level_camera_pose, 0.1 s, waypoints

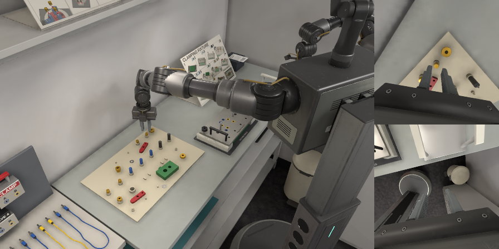R 563 842 1347, 0 100 0, 57 0 82, 44. L -206 977 1168, 0 100 0, 100 0 -9, 23. Base. Camera 1043, 0 63 78, 100 0 0
R641711587500600500557500582044 L449744542500600500600500491023 B500500500

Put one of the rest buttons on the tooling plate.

R641711587501600500557500582044 L448750542500600500600500491023 B500500501
